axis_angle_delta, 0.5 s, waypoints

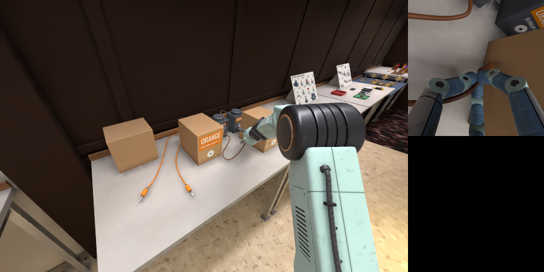R 609 -335 72, 65 -28 -71, 1 -93 37, 2, tips 0 -7 146, 9 4 146, -8 7 147. Base. Camera 63 174 564, 76 -34 -55, -41 -91 0

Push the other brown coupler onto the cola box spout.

position: -17.8 -3.3 -0.4; rotation: -0.36 -0.12 0.93 14.6; gripper: 0.0; thumb: 0.0 0.9 -0.5; index: -1.0 -0.4 -0.5; middle: 1.3 -1.0 -0.8
base: 0.0 0.0 0.0
